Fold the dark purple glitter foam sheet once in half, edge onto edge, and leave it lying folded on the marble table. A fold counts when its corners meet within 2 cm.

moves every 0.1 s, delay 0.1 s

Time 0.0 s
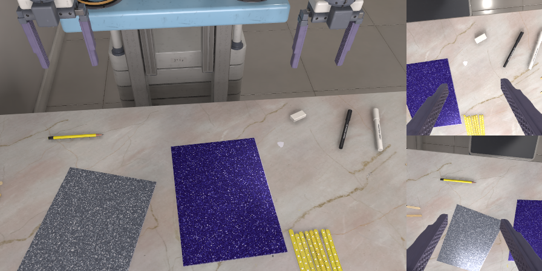C551 R439614385500600500600500508080e439510447 L558620392500600500600500508080e537512446

hold
R503502499501502499500 L499501498501498501500
R507505496503505498500 L497504496502494503500
R513509492505510496500 L494508492504489505500
R518513488507515495500 L491511488505485507500
R522516486508518494500 L490513485507481508500
R525517485509519493500 L488514484507480509500
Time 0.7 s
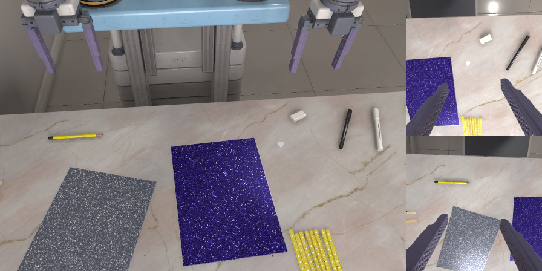C551 R442616383503600504600497499080e439511441 L557622390496600503598504517080e539513442

R526517485509519492500 L488515484508479509500
R526517484509520492500 L488515484507479510500
R526517484509520492500 L488515483507479510500
R526518484509520492500 L488514483507478510500
R526517484509520492500 L488514482507479509500
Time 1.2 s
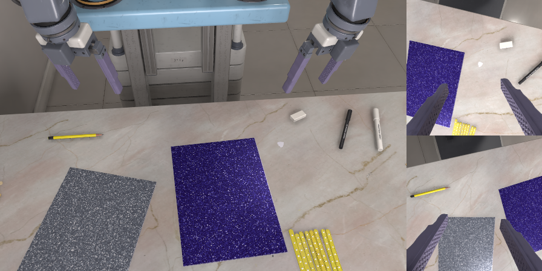C551 R452623377516598514595489472080e440515426 L552627384481598510589512545080e544518429

R526517483509520492500 L488514482508479509500
R526517483509520493500 L488514482507479510500
R526517483509520493500 L488514482507479510500
R526517483509520492500 L489514482507478510500
R526516483509520492500 L489513482507479509500
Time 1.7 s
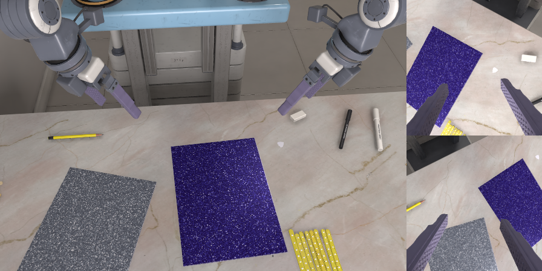C551 R462630370530593520582485445080e441522412 L547633377465593513570517569080e549524419

R525516482509520492500 L488513482508479509500
R525516483509520492500 L488513481507479509500
R526517482509520492500 L488514481507478510500
R526517482509520492500 L489514481507478510500
R526517482509520493500 L489514481507479510500
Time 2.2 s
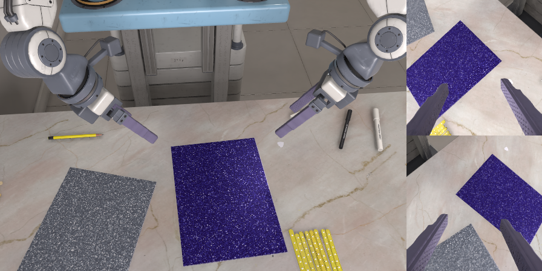C551 R472636363546587521563486423080e441529402 L542638369451587510545515588080e553531411

R526516481509520493500 L489513481507479510500
R526516482509519493500 L489513480507479510500
R525516481509520492500 L489513480508478509500
R525516481509520492500 L489514480508479509500
R525516481509520492500 L489513480507479509500
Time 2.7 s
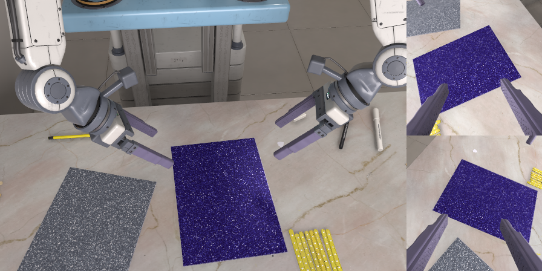C551 R483643356559579518539492408080e442537393 L538644362438578502515510598080e557539405

R523515482508518493500 L490512482506481509500
R519513485507516494500 L492510484505483508500
R513509489505511496500 L495507489504488505500
hold
L499502497501497501500
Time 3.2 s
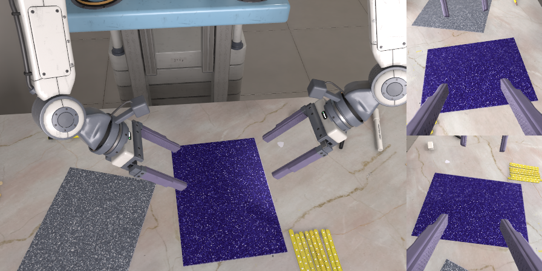C551 R491649349569571511515500401080e444545387 L534648355430571492490501599080e560545401

hold
R501500500
hold
hold
R501502501 L499502501
R507515506 L491515504
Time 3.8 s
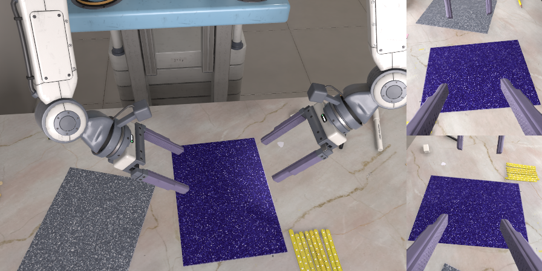C551 R492649348570571510513500401080e444546387 L534649354430571491487500599080e560546400

R514530512 L482530508
R520543517 L475543511
R521548518 L472548512
R522550519 L472549512
R521548518 L473548511
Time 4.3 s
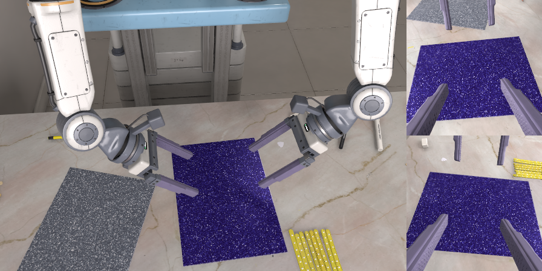C551 R497660353570571510514500401080e448552383 L528660357430571491487500599080e559551396

R516541514 L480541508
R509532508 L489532505
R503523503 L496523502
R501518501 L499518501
R500512500 L500512501
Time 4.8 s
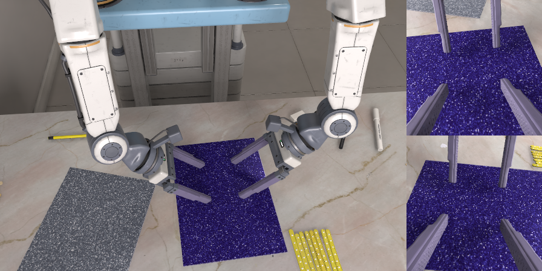C551 R503676357570571510514500401080e453563379 L520676360430571491487500599080e557562390

hold
hold
R499507500500501501500
hold
hold
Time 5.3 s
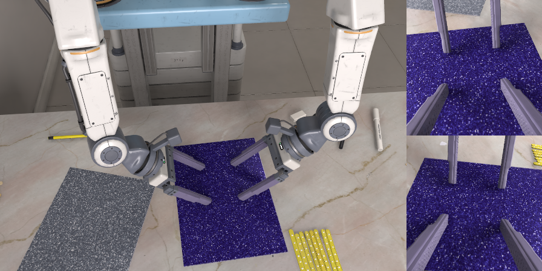C551 R503677357571570510514500401080e453564378 L520677360429570491487500599080e557563389

hold
R500506500500500502490 L500506500500500498490
R500504500500500502490 L500504500500500498490
R500498501500500502490 L500498500500500498490
R500491501500501502490 L500491500500500499490
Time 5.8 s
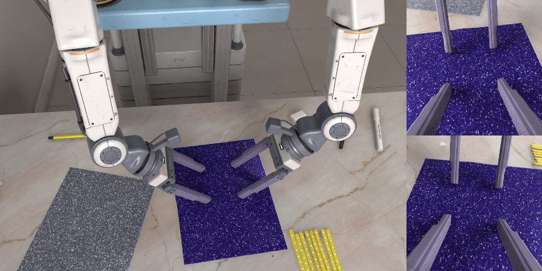C551 R503677357571570510514500401071e453564378 L520677360429570491487500599071e557563389

R500490501500501501490 L500490500500500499490
R500490500500500500460 L500491500500500500490
R499495500500500500460 L500496500500500500460
R499499500500500500478 L500498500500500500460
R500499500 L500499500500500500480
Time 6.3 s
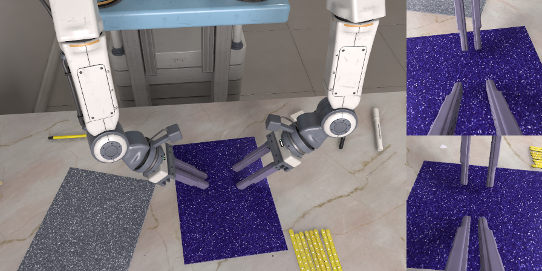C551 R503674357570571509513500401011e453562379 L520675360430571491487500599021e557561390

hold
hold
R500500500
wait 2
R500500500500500500540 L500500500500500500540
R500500500500500500540 L500500500500500500540
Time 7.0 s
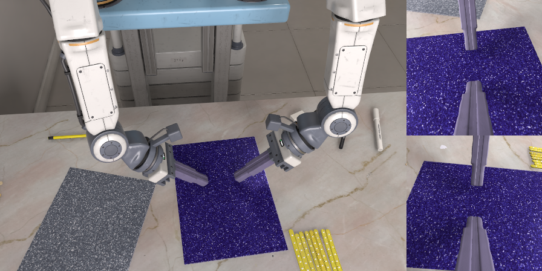C551 R503674357570571509513500401001e453561380 L520674360430571491487500599000e557560390

R500500500500500500540 L500500500500500500540
R500500500500500500540 L500500500500500500540
L500500500500500500537
hold
hold
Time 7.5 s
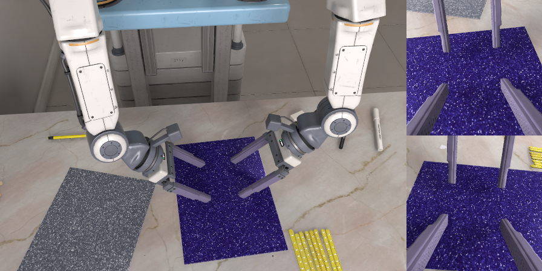C551 R503674357570571509513500401080e453561380 L520674360430571491487500599080e557560390

hold
R500503500 L500502500
R500507500 L500506500
R500511500 L500510500
R500512500 L500513500
R500510500 L500511500
hold
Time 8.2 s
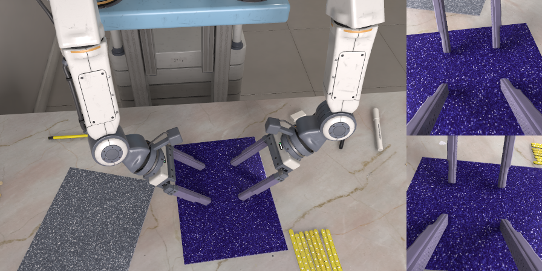C551 R503677357570570509513500401080e453564379 L520677360429570491487500599080e557563389

R500506500500500501490 L500506500500500499490
R500506500500500501490 L500506500500500499490
R500506501500500501490 L500506500500500499490
R500506501500500501490 L500506500500500499490
R500506501500500501490 L500506500500500498490
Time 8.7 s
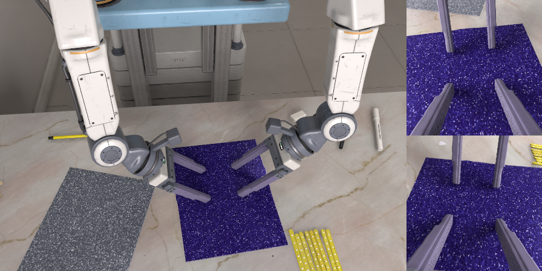C551 R503677357571570509513500401061e453564378 L520677360429570491487500599062e557563389

R500506501500500501490 L500506500500500498490
R500506501500500501490 L500506500500500498490
R499506501500500502490 L500506500500500499490
R499506501500500502490 L500506500501500499490
R500506501500500502490 L500506500501500499490
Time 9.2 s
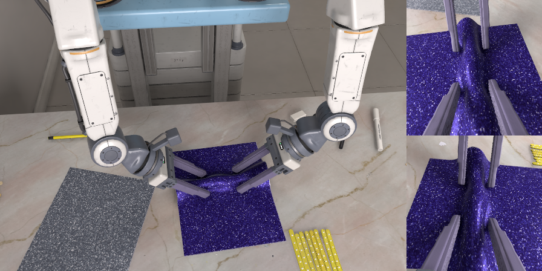C551 R503677357571570509513500401038e453564378 L520677360429570491487500599036e557563389

R500506501500500501490 L500506500500500498490
R500506501500500501490 L500506500500500498490
R500506501500500501490 L499506501500500498490
R500506501500500502490 L499506500501500499490
R500506501500500502490 L500506500501500499493
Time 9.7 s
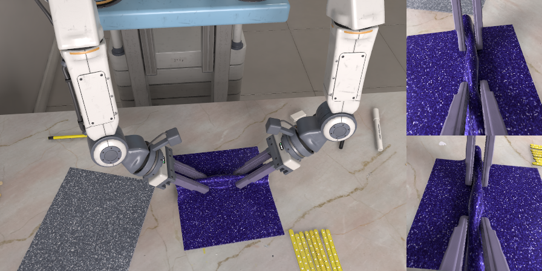C551 R503677357571570509513499401016e453564378 L520677360429570491487500599016e557563389

R499506502501500502495
R499505502501500501495 L500505501500500499494
R500498502501500501495 L500498501500500498494
R500491501 L500491501
R500490501 L499490500
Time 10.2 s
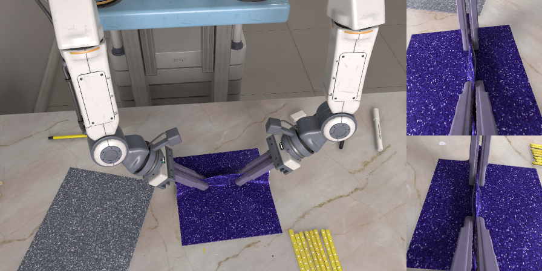C551 R503677357571570509513500401004e453564378 L520677360429570491487500599004e557563389

L499491500
R500496500 L500496500500500500490
hold
hold
hold
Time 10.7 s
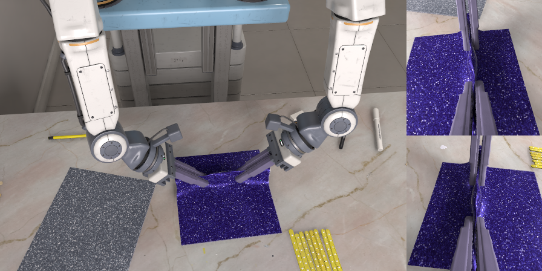C551 R503674357570571509513500401004e453561380 L520674360430571491487500599004e556560390

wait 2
R500503500500500500505 L500509500500500500514
R500505500500500500516 L500516500500500500510
R500503500 L500516500
R500500500500500500540 L500510500500500500540
R500496500500500500540 L500506501501500499540
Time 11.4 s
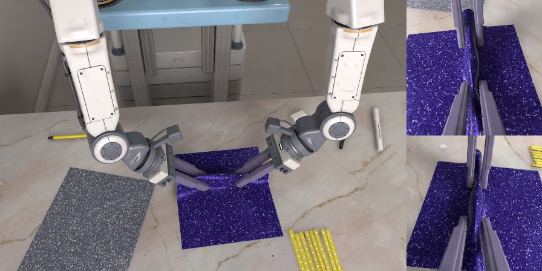C551 R503675357570571509513500401020e453562379 L520677360429570491487500599015e557563389

R500496499500500500529 L500506500501499499540
R501497494 L500506501501500499527
R501501489
R501509489
R501517493
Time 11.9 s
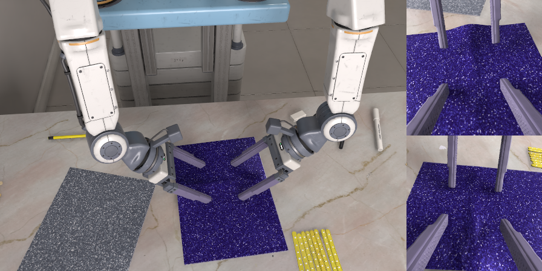C551 R503674356570571509513500401080e453562379 L520677360429570491487500599079e557563389

R500516497 L500501501
L500496500
L500495494
L501496489500500499500
L501502489
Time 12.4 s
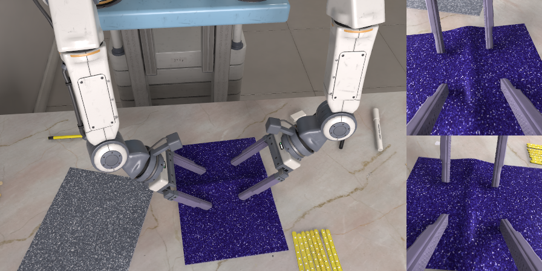C551 R503677354571570510513500401079e453565378 L520676360430570491487500599080e557563389

L501509493
L500510497
hold
R500506500500500502490 L500506499500499499490
R500506500500500502490 L500506499500499499490
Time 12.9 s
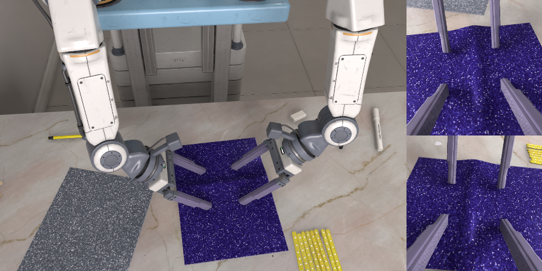C551 R503677354571570509513500401079e453566378 L521677357429570491488500599080e557564388

R500506501500500502490 L500506500500500499490
R500506501500500502490 L500506500500500499490
R500506501500500501490 L500506500500500499490
R500506501500500501490 L500506500500500499490
R500506501500500501490 L500506500500500499490
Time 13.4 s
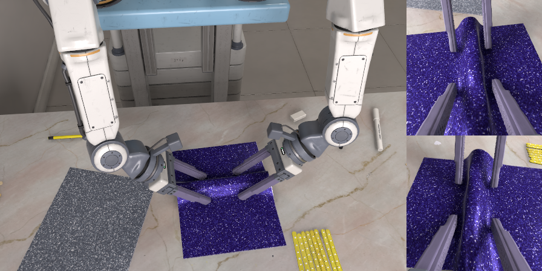C551 R503677354571570509513500401052e453565378 L521677357429570491487500599054e557564388

R500506501500500502490 L500506500500500499490
R500506501500500502490 L500506500500499499490
R500506501500500502490 L500506500500499498490
R500506501500500501490 L500506500500499498490
R500506501500500501490 L500506500500500498490
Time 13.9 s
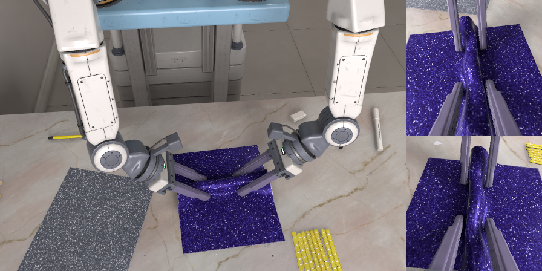C551 R503677354571570509513500401033e453565378 L521677357429570491487500599034e557564388

R500506501500500501490 L499506500500500499490
L499506500500500499490
R500506501500500502496 L499506500500500499493
hold
R500505501500500502494 L500505500501500499494
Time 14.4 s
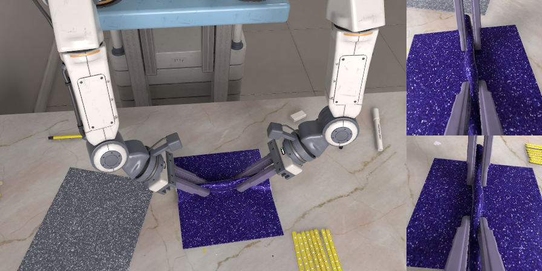C551 R503677354571570509513500401012e453565378 L521677357429570491487500599012e557564388

R500498501500500501494 L500498500501500499494
R500491501 L500491501
R500490501 L499490501
R500491501
hold
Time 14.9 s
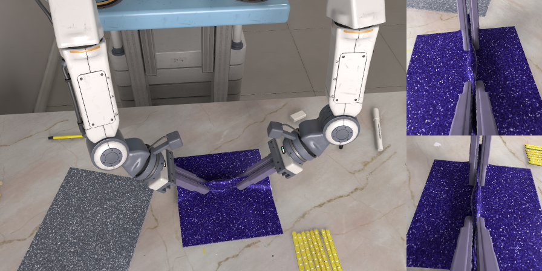C551 R503675354570570509513500401004e453563379 L521675357430570491487500599005e556562389

L500499500
hold
hold
hold
R500509500500500500505 L500503500500500500504
R500516500500500500510 L500505500500500500515
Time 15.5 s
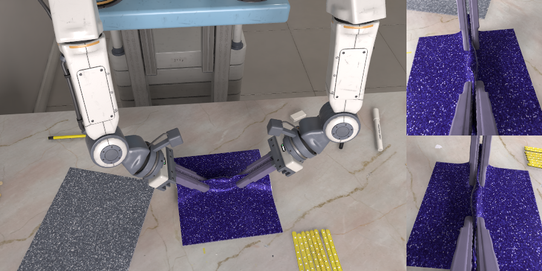C551 R503674354570571509513500401004e453562379 L521674357430571491487500599005e556561389

R500516500 L500503500
R500510500500500500540 L500499500500500500540
R499506501500500501540 L500496500500500500540
R499506501500500501535 L500496497500500500530
L502497483
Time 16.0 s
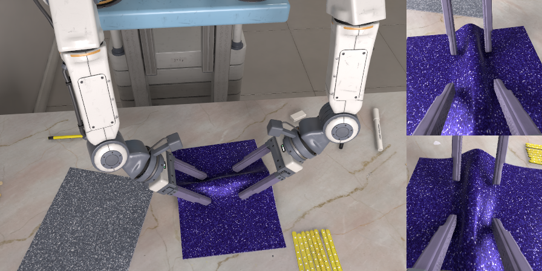C551 R503677354571570509513500401054e453565378 L521674357430571491487500599060e556562389

L504501470
L504510471
R500505501 L503517481
R500501501 L501516492
R500496499
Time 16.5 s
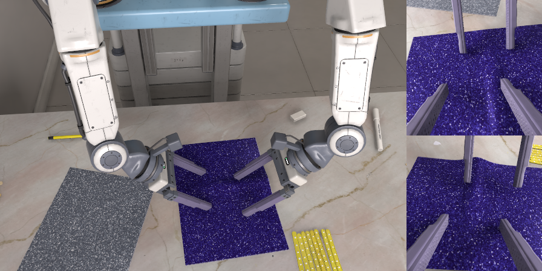C551 R503677354571570509513500401078e453565378 L522676349430571491487499599080e556566387

R502495485
R504495471
R504502470
R502509480
R501510492
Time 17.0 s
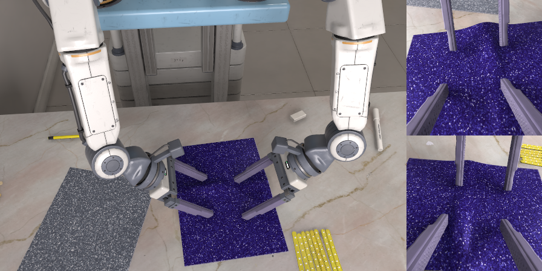C551 R504676348570571509513500401080e453567377 L522677348429570491488500599080e556568387

hold
R500506498500501501490 L500506500500500498490
R500506498500501501490 L500506500500500498490
R500506499500500501490 L500506500500500498490
R500506500500500501490 L500506500500500499490
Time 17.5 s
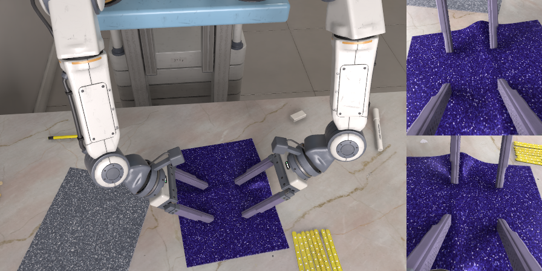C551 R504677346571570509513500401070e453569377 L522677348429570491488500599071e556568387

R500506500500500501490 L500506500500500499490
R500506501500500501490 L500506500500500499490
R500506501500500501490 L500506500500500499490
R500506502500500501490 L500506501500500498490
R500506502500500501490 L500506501500500498490
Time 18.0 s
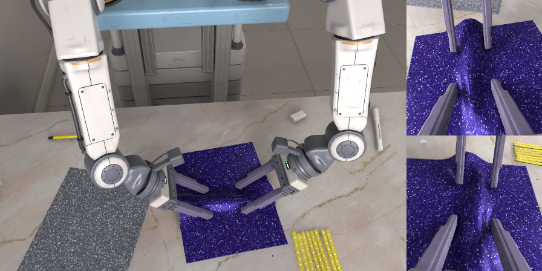C551 R504677345571570509513500401051e453569377 L522677348429570491488500599051e556568387

R500506502500501501490 L500506501500500498490
R500506501500501502490 L500506500500500499490
R500506501500500502490 L500506500500500499490
R500506501500500502490 L500506500500500499490
R500506502500500501490 L500506500500500499490
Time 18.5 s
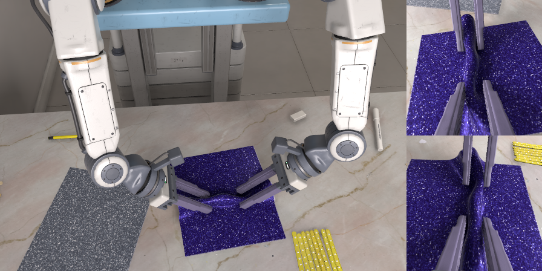C551 R504677345571570508512499401024e453569377 L522677348429570491488500599026e556568387

L500506500500500498490
R500506502501500501496 L500506500500499498493
hold
hold
R500505502500500501494 L501505500500500499494
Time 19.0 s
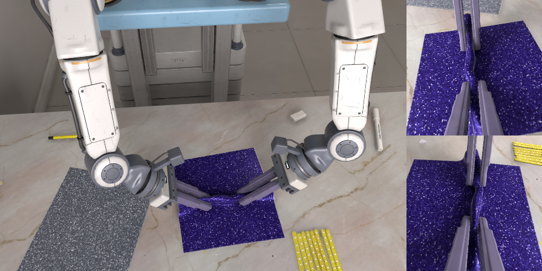C551 R504677345571570509512500401012e453569377 L522677348429570491488500599012e556568387

R500498501500500501494 L501498500500500499494
R500491502 L501491500
R500490501 L500490500
R500491501
hold
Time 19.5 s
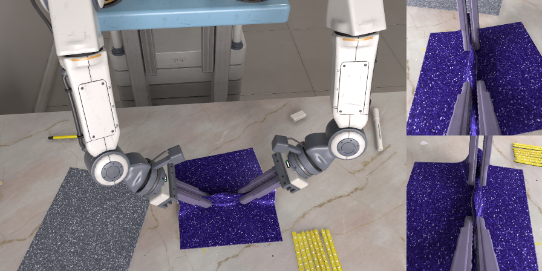C551 R504675346570570509512500401004e453567377 L522675348430570491487500599009e556566388

hold
hold
hold
R499503503500500500505 L500508503
R499505505500500500516 L500515506500500500506
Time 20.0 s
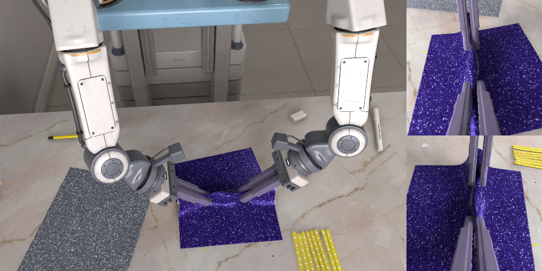C551 R504674346570571509513500401004e453566378 L522674348430571491487500599009e555565388

R499503505 L500516506
R500499503500500500540 L500510504500500500540
R500496502500500500540 L500506502501500499540
R500496500500500500529 L499506501501500499535
R500497496 L499506502
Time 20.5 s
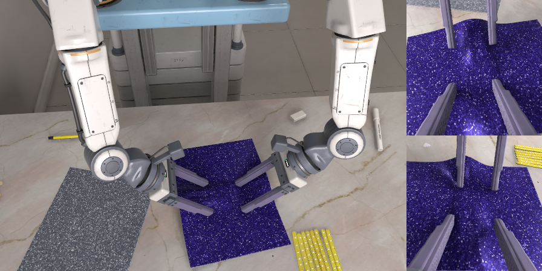C551 R504674347570571509512500401075e453566378 L522677349429570491487500599069e556567387

R501501492
R501509492
R501517495
R500516498 L499501501
L499497501
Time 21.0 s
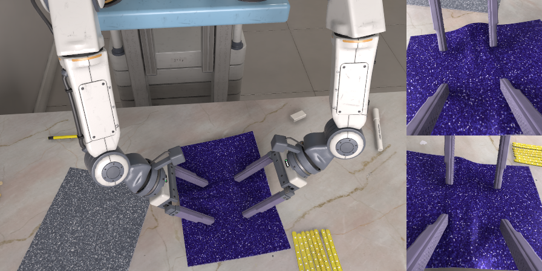C551 R504677345570571509513500401080e453568377 L522677349429570491487500599079e556567387

L500495497
L500496493
L501502492
R500506500 L500509495
L500510498
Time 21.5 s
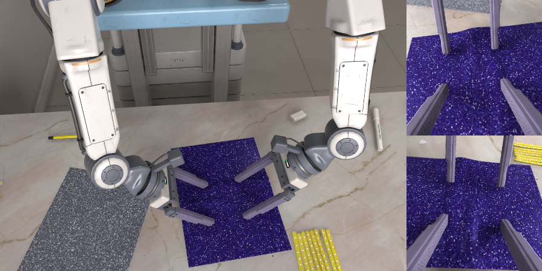C551 R504677345571570509513500401080e453569377 L522676348430571491487500599080e555566387

L500507499
R500506500500500502490 L500506499500500500490
R500506500500500502490 L500506499500500499490
R500506500500500501490 L500506500500500499490
R500506501500500501490 L500506500500500499490
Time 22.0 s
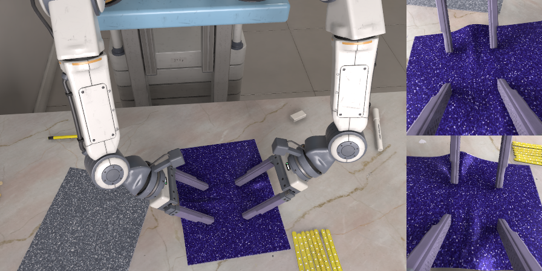C551 R504677345571570509513500401062e453569377 L522677347429570491488500599066e556568387

R500506501500500501490 L500506501500500499490
R500506501500500501490 L500506500500500499490
R500506501500500501490 L500506500500500499490
R500506501500500501490 L500506500500500499490
R500506501500500502490 L500506500500500499490
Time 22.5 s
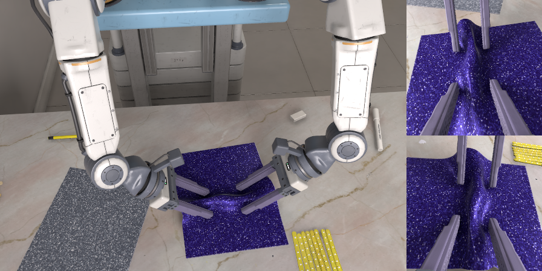C551 R504677345571570509513500401043e453570376 L522677347429570491488500599044e556568387

R500506501500500502490 L500507501500500498490
R500506501500500502490 L500507501500500498490
R500506501500500501490 L500507501501500498490
R500506501500500501490 L500507500501500499490
R500506501500500501490 L500507500501500499490
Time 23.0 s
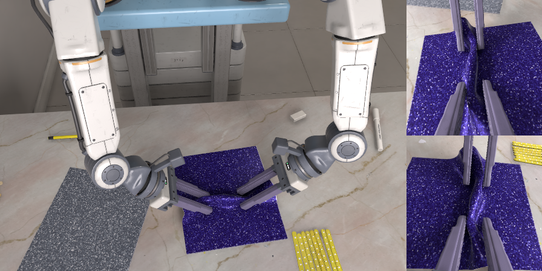C551 R504677345571570509513500401017e453569377 L522677347429570491488500599021e556568387

R500506501500500501494 L500507501500500499490
hold
R500506502500500501494 L499505502500500499494
R500499502501500502494 L499498501501500498494
R499492502501500502495 L499492502
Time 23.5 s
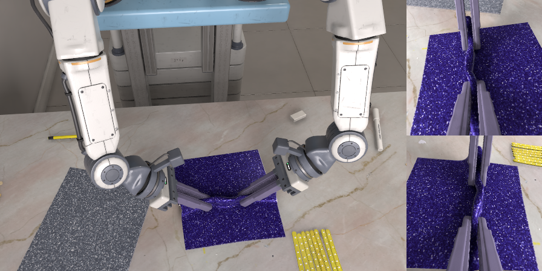C551 R505676345571570509513499401009e453569377 L522677347429570490488501599009e556568387

R500491501501500501495 L499490501501500499500
R500492501500500501500
hold
hold
hold
